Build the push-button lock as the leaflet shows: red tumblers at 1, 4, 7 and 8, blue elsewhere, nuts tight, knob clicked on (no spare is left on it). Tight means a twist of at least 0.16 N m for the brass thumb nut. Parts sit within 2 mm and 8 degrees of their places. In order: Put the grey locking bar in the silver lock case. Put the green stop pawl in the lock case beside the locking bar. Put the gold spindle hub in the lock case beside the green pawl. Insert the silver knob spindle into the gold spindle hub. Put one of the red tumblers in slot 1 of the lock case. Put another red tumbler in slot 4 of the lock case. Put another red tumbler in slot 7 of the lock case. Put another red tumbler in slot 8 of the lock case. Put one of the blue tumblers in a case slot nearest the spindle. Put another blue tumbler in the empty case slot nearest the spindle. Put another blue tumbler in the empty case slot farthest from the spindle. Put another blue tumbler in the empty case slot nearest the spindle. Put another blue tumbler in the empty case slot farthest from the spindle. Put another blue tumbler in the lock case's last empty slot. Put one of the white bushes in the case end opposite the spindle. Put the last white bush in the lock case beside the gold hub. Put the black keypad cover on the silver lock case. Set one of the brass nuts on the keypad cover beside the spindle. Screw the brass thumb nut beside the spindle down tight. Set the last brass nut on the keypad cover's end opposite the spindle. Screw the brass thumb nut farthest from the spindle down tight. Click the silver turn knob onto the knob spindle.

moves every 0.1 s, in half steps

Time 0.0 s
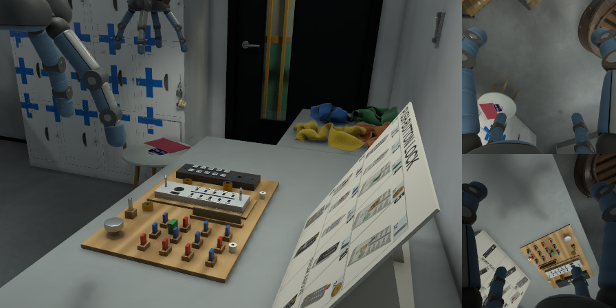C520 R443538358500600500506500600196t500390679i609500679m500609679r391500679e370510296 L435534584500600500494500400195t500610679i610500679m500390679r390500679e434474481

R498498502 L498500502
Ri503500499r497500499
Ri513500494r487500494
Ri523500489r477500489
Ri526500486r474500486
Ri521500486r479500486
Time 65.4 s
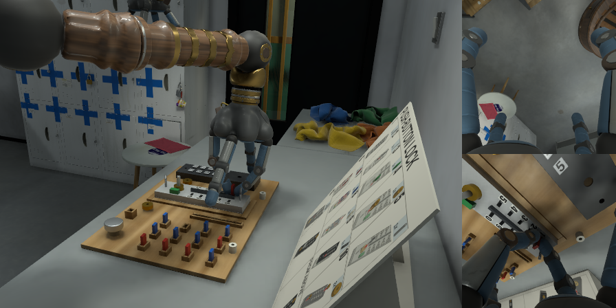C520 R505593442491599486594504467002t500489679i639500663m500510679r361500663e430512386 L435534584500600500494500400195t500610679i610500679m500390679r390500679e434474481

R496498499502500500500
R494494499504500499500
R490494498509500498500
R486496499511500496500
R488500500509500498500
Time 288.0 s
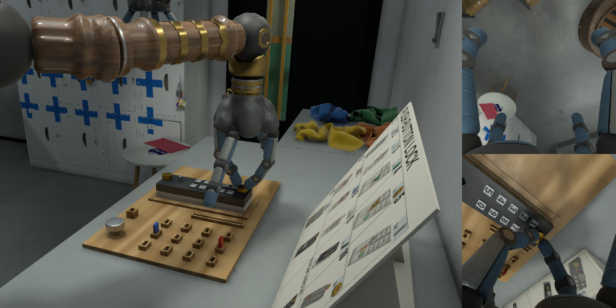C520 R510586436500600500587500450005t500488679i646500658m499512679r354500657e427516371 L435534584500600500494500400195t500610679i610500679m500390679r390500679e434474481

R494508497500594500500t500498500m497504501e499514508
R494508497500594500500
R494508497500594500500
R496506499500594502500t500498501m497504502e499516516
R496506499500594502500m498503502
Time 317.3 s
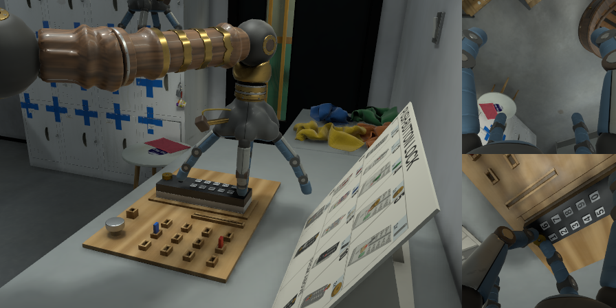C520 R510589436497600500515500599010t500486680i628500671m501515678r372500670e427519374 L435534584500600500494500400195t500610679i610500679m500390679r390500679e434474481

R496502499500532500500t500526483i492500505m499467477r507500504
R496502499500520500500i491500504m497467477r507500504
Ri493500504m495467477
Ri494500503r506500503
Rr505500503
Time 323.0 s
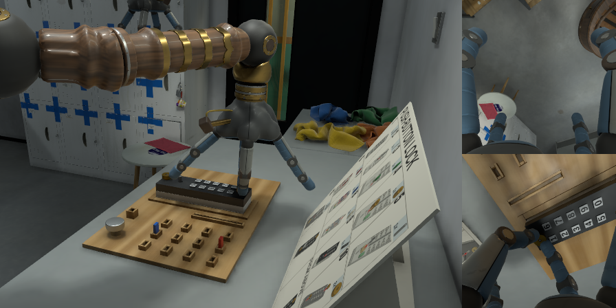C520 R510589436496600500502500600009t500487679i641500662m501515679r364500666e427519375 L435534584500600500494500400195t500610679i610500679m500390679r390500679e434474481

Ri492500506r505500504
R496506501t500521487i492500506r503500502
R496508501i492500505r501500500
R496512501502508500500i492500505
R496516499502516500500t500516490i492500505m499472481r499500499
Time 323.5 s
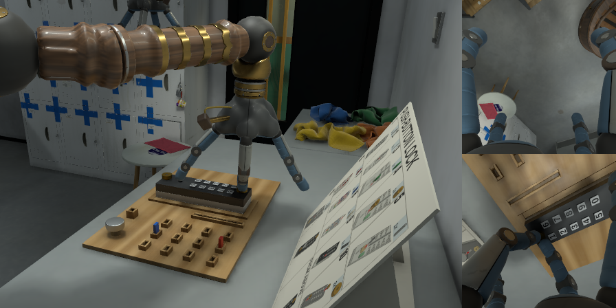C520 R510587436497600500506500600003t500491677i628500671m501513678r375500674e427518375 L435534584500600500494500400195t500610679i610500679m500390679r390500679e434474481

R496524499500526500500t500518489i492500505m499471481e499510506
R496524499500534502500i491500505e499508508
R496524499502538502500
R496524499502536502500
R496524499500524500500
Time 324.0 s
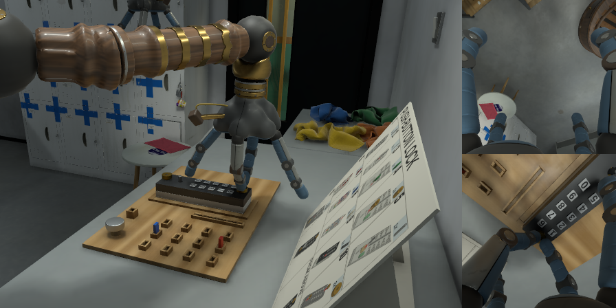C520 R510587436497600501534500594003t500490678i618500676m502513679r376500674e427519374 L435534584500600500494500400195t500610679i610500679m500390679r390500679e434475481

Ri498500501m498471480
hold
hold
R496524499502516502500
R496524499502528502500
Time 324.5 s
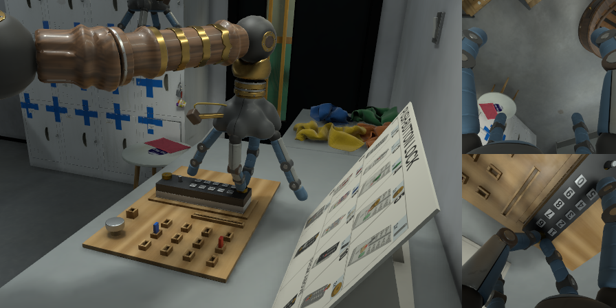C520 R510587436497600502542500591003t500491678i617500677m502513679r376500674e427519374 L435534584500600500494500400195t500610679i610500679m500390679r390500679e434475481

R496524499500534500500
R496524501500534500500
R496524501500532502500
R496524501502528502500
R496524501502518500500
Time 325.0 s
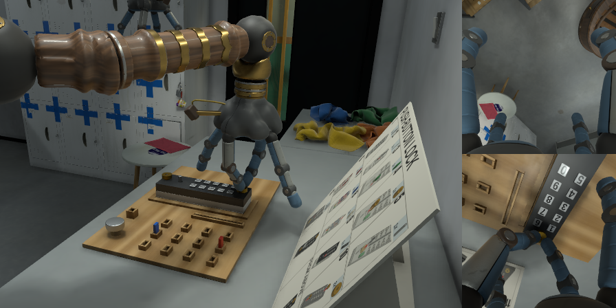C520 R510587436497600502564500577003t500490678i617500677m505513679r376500674e426521374 L435534584500600500494500400195t500610679i610500679m500390679r390500679e434474481

Re498508502
hold
hold
R495526503500516502500
R495526503500530502500
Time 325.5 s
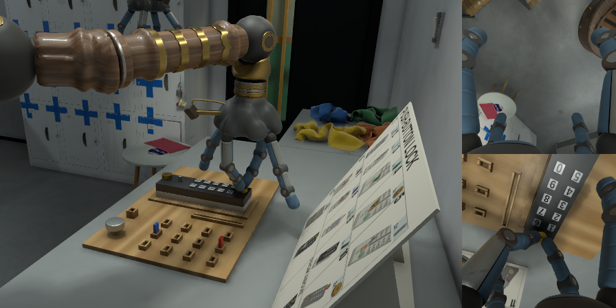C520 R510587436498600501570501571004t500490678i617500677m506513679r376500674e427521374 L435534584500600500494500400195t500610679i610500679m500390679r390500679e434474481

R493526503502534500500
R493526503502534500500
R493526505502534500500
R495526507502530500500
R495526507502518500500
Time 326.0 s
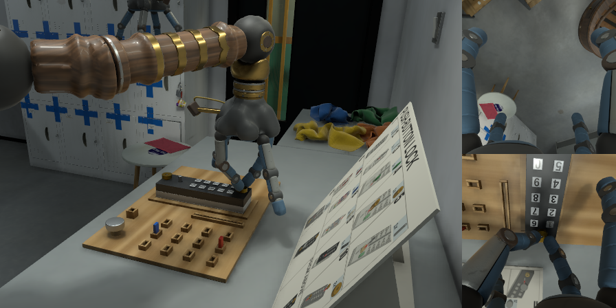C520 R510587435499600502587500550003t500491677i617500677m511514679r376500674e426523373 L435534584500600500493500400195t500610679i610500679m500390679r390500679e434474481

hold
hold
R494510509
R494494509e504492503
R494476509
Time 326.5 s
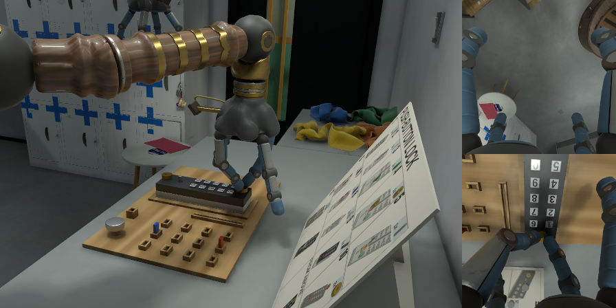C520 R510587435498600502587501549003t500490678i617500677m508513679r376500674e426522373 L436534584500600500494500400195t500610679i610500679m500390679r390500679e434475481

R495462507
R495464503i499500500
Rt500519487
Ri499500500
hold
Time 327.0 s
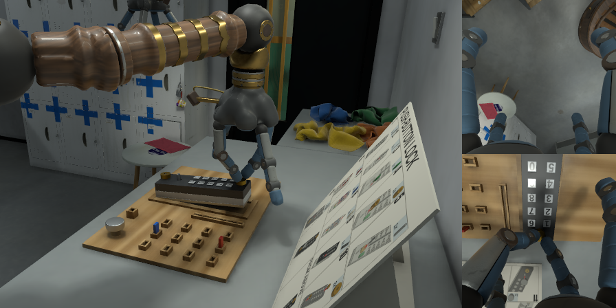C520 R509583436499600503587500549003t500489679i615500677m506511678r376500674e426521372 L435534584500600500494500400195t500610679i610500679m500390679r390500679e434474481

hold
hold
R498496498
R500502498
R500506498
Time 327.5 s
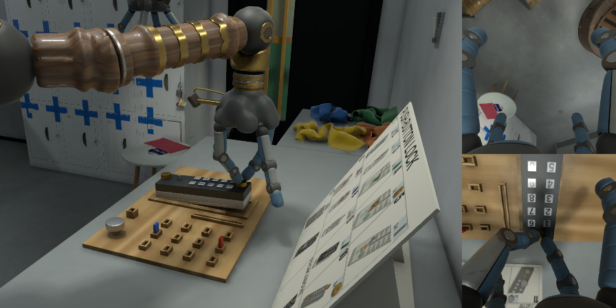C520 R510584436498600503588500548003t500489679i615500677m506511678r376500674e426521372 L435534584500600500494500400195t500610679i610500679m500390679r390500679e434474481

R500506498
R500506498
R498506498500500500500
R498504498
R498502500
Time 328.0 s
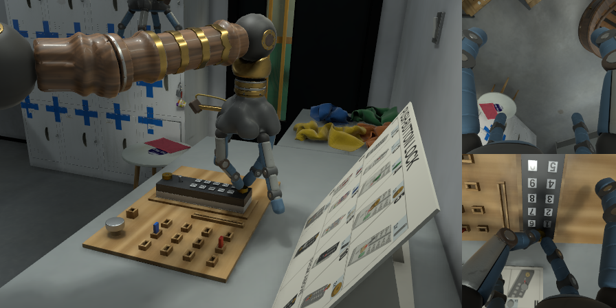C520 R510586436498600503588500548003t500489679i615500677m506512679r376500674e426522373 L435534584500600500494500400195t500610679i610500679m500390679r390500679e434474481

R498500500
hold
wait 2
Rt500516489i503500499m496476483r493500496
Rt500504494i515500492m496491491r491500494
Rt500490499i521500488m496508498r485500489
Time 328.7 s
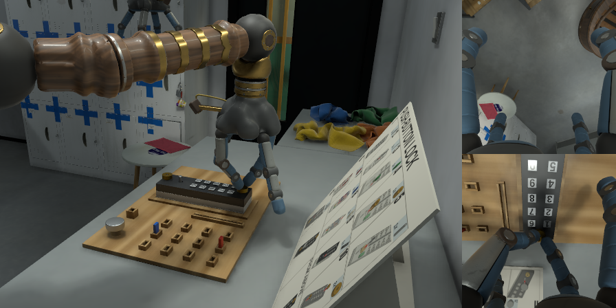C520 R510587436498600503588500548004t500488678i620500675m506512678r373500672e426522373 L435534584500600500494500400195t500610679i610500679m500390679r390500679e434474481

Rt500485501i520500487m496515501r487500490
Rt500484502i516500489m495517503r489500492
Rt500492502i511500491m497510503
Ri507500494
Rt500501500r495500496
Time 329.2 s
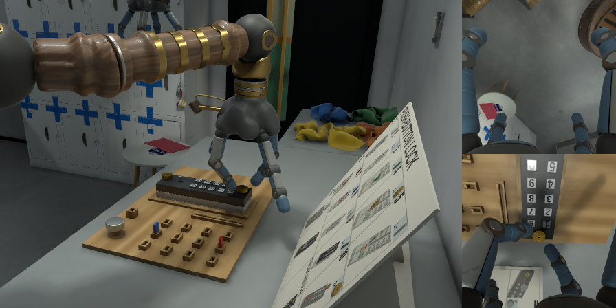C520 R510586436498600503588500548035t500472679i644500659m500527679r361500664e426522373 L435534584500600500494500400195t500610679i610500679m500390679r390500679e434474481

R498498500r495500495
R498496500r495500495
R498494500r495500496
Rr497500497
Rr497500497
Rr495500496
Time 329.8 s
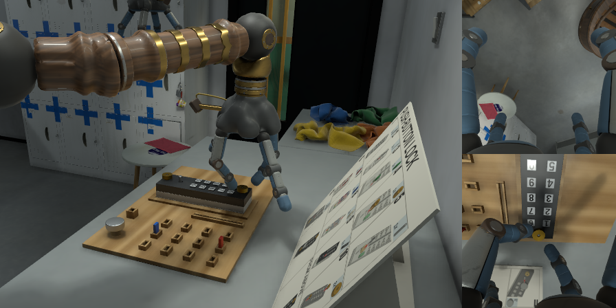C520 R510586436498600503588500548034t500473679i646500657m500527679r360500663e426522373 L435534584500600500494500400195t500610679i610500679m500390679r390500679e434474481

Rr497500497
R493494497t500496500m500504500
R483484493r495500496
R464482483
R438488470
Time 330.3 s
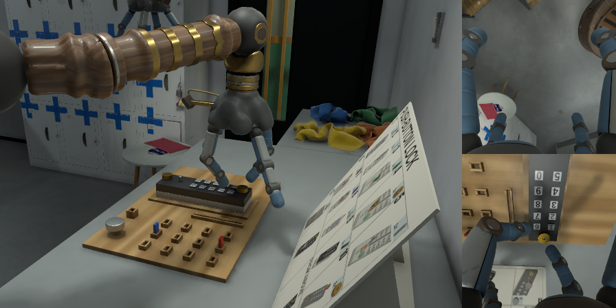C520 R505584434499600503588500548042t500469679i646500657m500531679r357500660e425523369 L435534584500600500494500400195t500610679i610500679m500390679r390500679e434474481

R419496463500500500500r495500496e468532429
R410500459e463532426
R406500456498500502500r498500498e461526428
R406500456498500502500e463504424
R406498458498500502500e463494424
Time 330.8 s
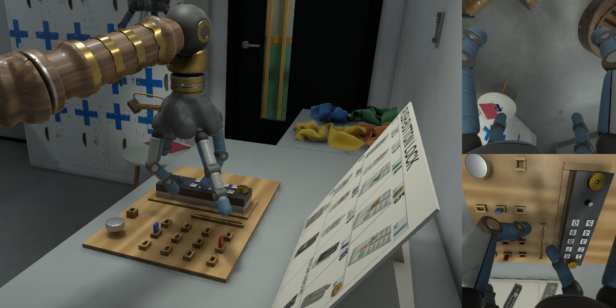C520 R481583422501600501588499548042t500469679i646500657m500531679r354500657e413530346 L435534584500600500494500400195t500610679i610500679m500390679r390500679e434474481

R406498458e463482424
R406500458e461482428
R406500456497500504500e461470428
R410508459e459480435
R421518465e456506451
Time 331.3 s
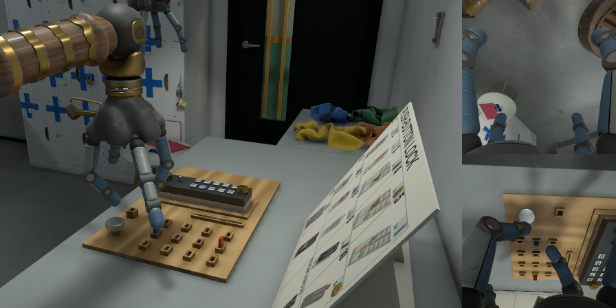C520 R456585411501600500588499548042t500469679i646500657m500531679r354500657e401525325 L435534584500600500494500400195t500610679i610500679m500390679r390500679e434474481

R444526475e465520471
R470530486
R489524496
hold
hold
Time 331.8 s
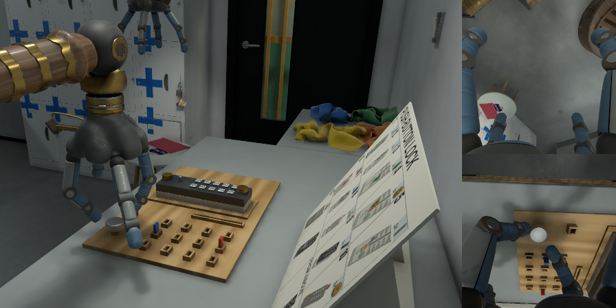C520 R451590409500600500588500548042t500469679i646500657m500531679r354500657e395529321 L436534584500600500494500400195t500610679i610500679m500390679r390500679e434474481

hold
hold
R498512502500498500500
R500526502
R500528500
R498522500
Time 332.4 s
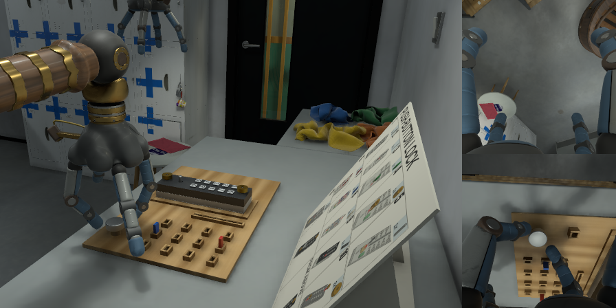C520 R451595409499600500587501549042t500469679i646500657m500531679r354500657e395531322 L435534584500600500494500400195t500610679i610500679m500390679r390500679e434474481

R496512501
hold
hold
hold
R498498500
R498498498
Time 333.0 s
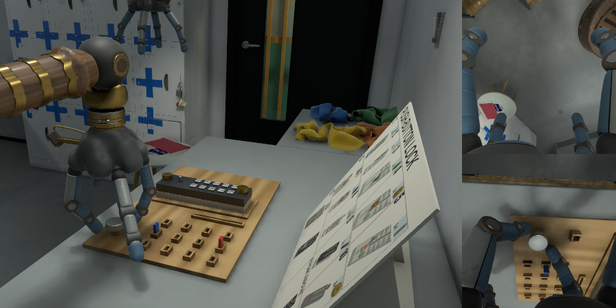C520 R451596409499600500587501549042t500469679i646500657m500531679r354500657e394532322 L435534584500600500494500400195t500610679i610500679m500390679r390500679e434474481

hold
hold
hold
Rt500505500m500494500
hold
Rt500505500m500494500
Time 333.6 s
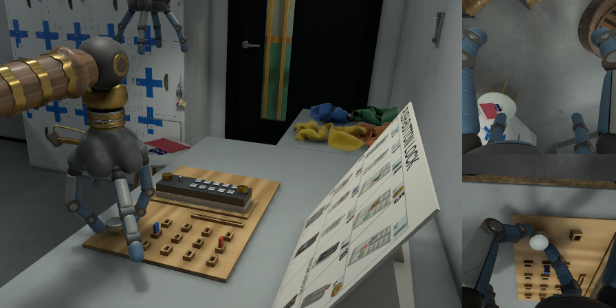C520 R451596408499600500587501549033t500474679i646500657m500526679r354500657e394532322 L435534584500600500494500400195t500610679i610500679m500390679r390500679e434474481

Rt500505500m500494499
Rt500505500m500499499
Rt500501499m500496498r501500501
Rt500505497i496500504m500489495r504500504
Rt500509494i492500506m500482491r507500506
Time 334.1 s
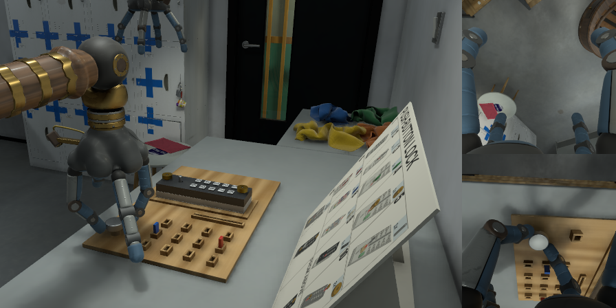C520 R451596408499600500587501549029t500476679i644500659m500524679r356500659e394532322 L435534584500600500494500400195t500610679i610500679m500390679r390500679e434474481

Rt500512493m500481490r507500506
Ri492500506r508500506
Ri492500506r508500506
Rt500511495i492500505m501482491r508500506
Ri492500505r508500505
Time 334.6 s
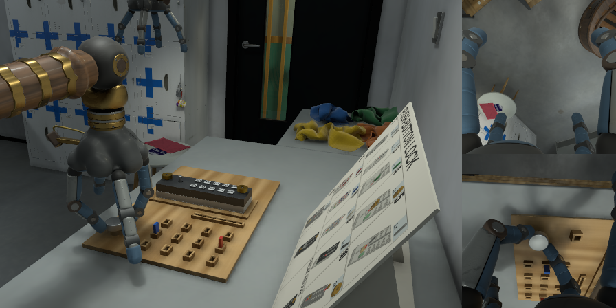C520 R451596408499600500587501549028t500476678i630500669m500523679r368500668e394532322 L435534584500600500494500400195t500610679i610500679m500390679r390500679e434474481

R500488502i492500505r508500505
R500474502t500512494i492500505m500483491r507500504
R502452509i491500505r507500504e518474503
R509428518i492500504r506500503e530464512
R522422537i493500503r505500502e547458529
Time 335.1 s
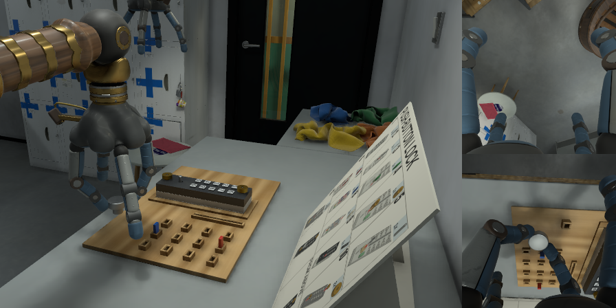C520 R453584411500600500587500549028t500476678i619500676m500523678r379500675e398527322 L435534584500600500494500400195t500610679i610500679m500390679r390500679e434474481

R534432559500500500500r504500502e560462550
R545452576r504500502e566468569
R551472585e566476582
R553488587e560484584
R553496589e553488587
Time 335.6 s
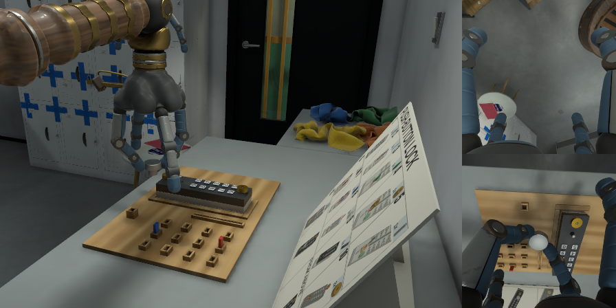C520 R466575433499600500587501549028t500476678i616500677m500523678r383500677e414519341 L436534584500600500494500400195t500610679i610500679m500390679r390500679e434475481

R552496583e545488584
R545498574e537490576
R533504553
R517510528
R504510509
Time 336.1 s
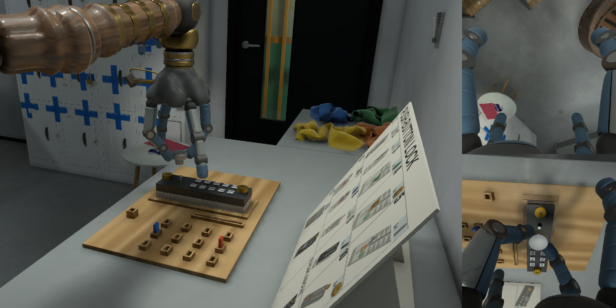C520 R476577448499600500587501549028t500476678i616500677m500523678r383500677e423517358 L435534584500600500494500400195t500610679i610500679m500390679r390500679e434474481

hold
hold
R498498498500500498500
hold
R498504500
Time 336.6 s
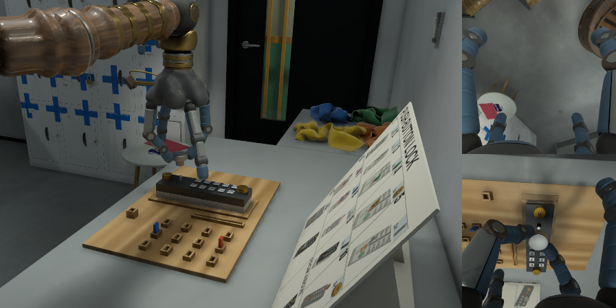C520 R476577448500600500587500549028t500476678i616500677m500523678r383500677e423517358 L435534584500600500494500400195t500610679i610500679m500390679r390500679e434474481

R500512500
R500518500
R498520500
R498518500
R498512498m500484492r501500500
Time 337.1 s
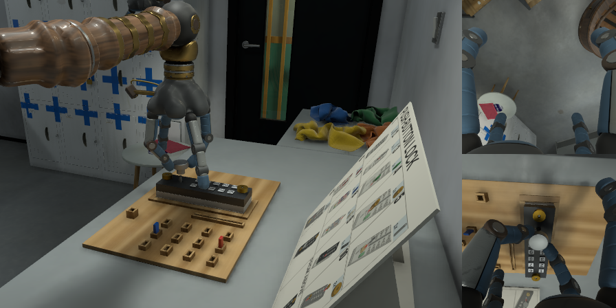C520 R476582448500600500587500549028t500476678i616500677m500523678r383500677e423520359 L435534584500600500494500400195t500610679i610500679m500390679r390500679e434474481

R496506499
hold
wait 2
R498498498
R496500497
R496502499
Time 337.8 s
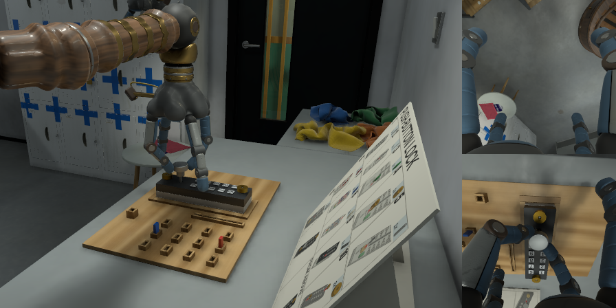C520 R476583448500600500587500549028t500476678i616500677m499523679r384500677e422521358 L435534584500600500494500400195t500610679i610500679m500390679r390500679e434474481

R498502500
R498502500
R498504500
R498508500
R498508500
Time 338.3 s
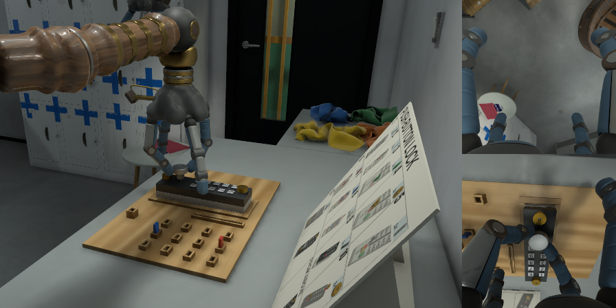C520 R476585448500600500587500549028t500476678i616500677m499523679r384500677e422522359 L435534584500600500494500400195t500610679i610500679m500390679r390500679e434474481

R498508500
R498508500
R496508499e502498502
R496506499
hold
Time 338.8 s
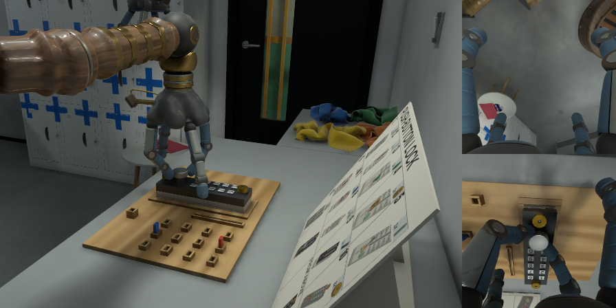C520 R476587448500600500587500549027t500477678i616500677m499523679r384500677e422522358 L435534584500600500494500400195t500610679i610500679m500390679r390500679e434474481

hold
R498500498
R498496498
R498494498
R498494500
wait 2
Rt500506497m500492496
Rt500500499m500499500
Rt500499500m500501500
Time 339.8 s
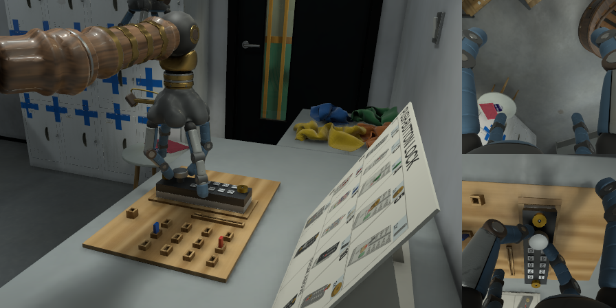C520 R476586448500600500587500549030t500475678i616500677m500525680r384500677e422522358 L435534584500600500494500400195t500610679i610500679m500390679r390500679e434474481

Rt500499500m500501500
Rt500498500m500502499
Rt500497500m500503500
Rt500492500i513500494m500508500r487500494
Rt500494500i517500491r483500491
Rt500496500i517500490r483500490
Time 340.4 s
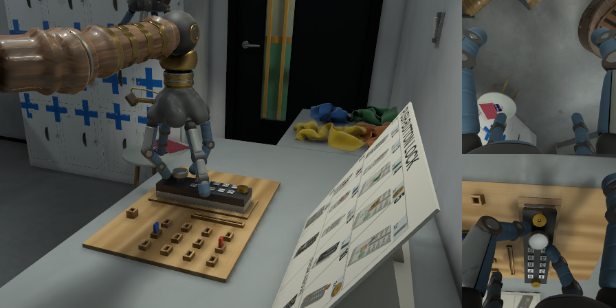C520 R476586448500600500587500549044t500468679i626500672m499531679r374500672e422521358 L435534584500600500494500400195t500610679i610500679m500390679r390500679e434474481

Ri516500489r486500490
R496490497i514500490r487500490
R496476497i510500492r490500492
R491456496r493500495
R479436494i502500498
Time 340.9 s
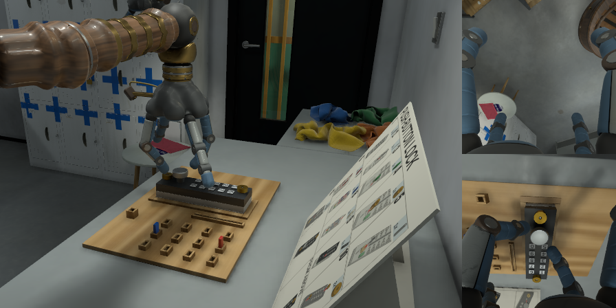C520 R475581447500600500587500549047t500467679i643500660m499534679r355500659e422520358 L435534584500600500494500400195t500610679i610500679m500390679r390500679e434474481

R462430487i504500496r499500499e500472480
R445442480e494472466
R441458479r499500498e493460460
R452476485r497500497e495464471
R471486491r496500496e497484485
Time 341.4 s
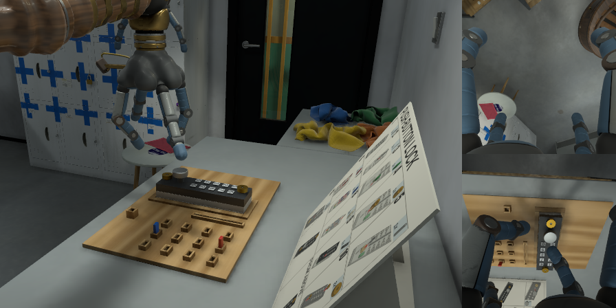C520 R463568443501600500587499549047t500467679i643500660m499534679r358500661e421510349 L435534584500600500494500400195t500610679i610500679m500390679r390500679e434474481

Rr497500497e499496496
Rr497500497
hold
Rr497500497
R496498499
Rr497500497
Rr497500497
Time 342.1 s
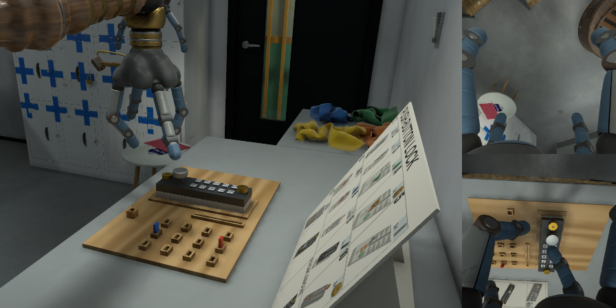C520 R462567443500600500587500549047t500467679i643500660m499534679r361500663e421510348 L435534584500600500494500400195t500610679i610500679m500390679r390500679e434474481

Rr497500497
Rr497500497
Rr497500497
hold
Rr495500496
hold
Rr495500496
Rr495500496
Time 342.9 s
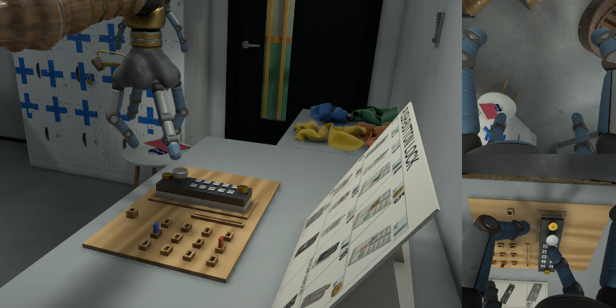C520 R462567443500600500587500549047t500467679i643500660m499534679r358500662e421510348 L435534584500600500494500400195t500610679i610500679m500390679r390500679e434474481

Rr496500496
hold
Rr496500496
Rr497500497
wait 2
Rr497500497
hold
Rr497500497
Rr497500497
Rr497500497
Rr497500497
hold
Rr495500496
Rr494500495
hold
Rr495500496
Rr495500496
Rr495500496
done
